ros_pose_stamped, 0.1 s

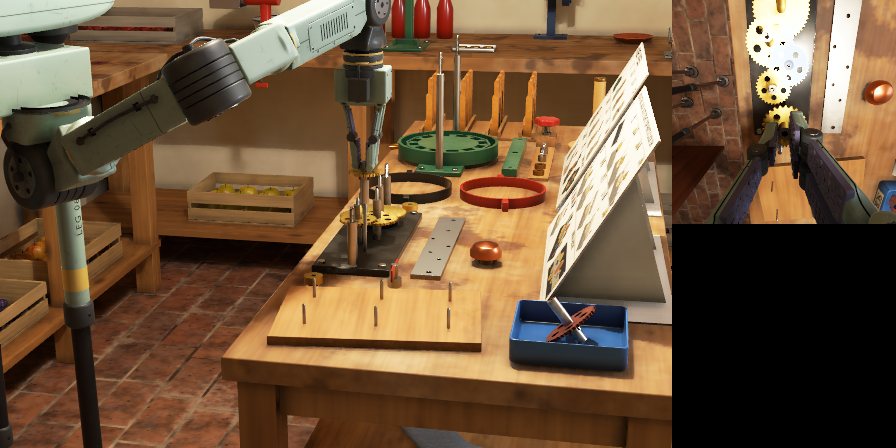R 574 347 175, 0 0 -100, 94 35 0, 12. Base. Camera 1512 -1152 603, -53 80 -29, 84 55 -1
pose: {position: {x: 0.5743, y: 0.3465, z: 0.1745}, orientation: {x: 0.572, y: 0.820, z: 0.001, w: 0.000}}
gripper: {position: 0.0120}
base: {forward: 0.0000, left: 0.0000, turn_left: 0.000}

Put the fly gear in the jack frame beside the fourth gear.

pose: {position: {x: 0.5742, y: 0.3469, z: 0.1732}, orientation: {x: 0.572, y: 0.820, z: -0.001, w: 0.000}}
gripper: {position: 0.0003}
base: {forward: -0.0002, left: -0.0001, turn_left: 0.000}
